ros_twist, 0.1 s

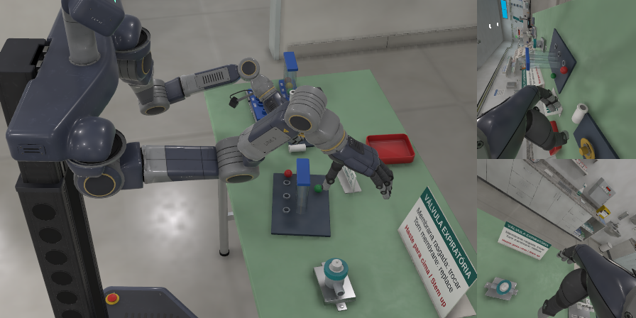R 620 -253 1226, 0 0 -100, 100 0 0, 96, tips 15 -12 123, 21 106 124, 4 106 125, -13 107 122, -28 104 102. L 537 327 890, 66 10 -74, -15 99 -1, 46, tips 15 -16 124, 23 -77 125, 6 -77 126, -10 -40 66, -21 -39 60. Base. Camera 409 -1283 2204, -2 75 -66, 100 2 0

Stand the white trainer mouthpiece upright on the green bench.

right_twist: {linear: {x: 0.000, y: 0.000, z: 0.000}, angular: {x: 0.00, y: 0.00, z: 0.00}}
right_gripper: {position: 0.096}
right_thumb: {thumb_x: 0.000, thumb_y: 0.000, thumb_z: 0.000}
right_index: {index_x: 0.000, index_y: 0.000, index_z: 0.000}
right_middle: {middle_x: 0.000, middle_y: 0.000, middle_z: 0.000}
right_ring: {ring_x: 0.000, ring_y: 0.000, ring_z: 0.000}
right_little: {little_x: 0.000, little_y: 0.000, little_z: 0.000}
left_twist: {linear: {x: 0.000, y: -0.007, z: -0.041}, angular: {x: 0.00, y: 0.00, z: 0.00}}
left_gripper: {position: 0.046}
left_thumb: {thumb_x: 0.000, thumb_y: 0.000, thumb_z: 0.000}
left_index: {index_x: 0.000, index_y: 0.000, index_z: 0.000}
left_middle: {middle_x: 0.000, middle_y: 0.000, middle_z: 0.000}
left_ring: {ring_x: 0.000, ring_y: 0.000, ring_z: 0.000}
left_little: {little_x: 0.000, little_y: 0.000, little_z: 0.000}
cmd_vel: {linear: {x: 0.000, y: 0.000}, angular: {z: 0.00}}
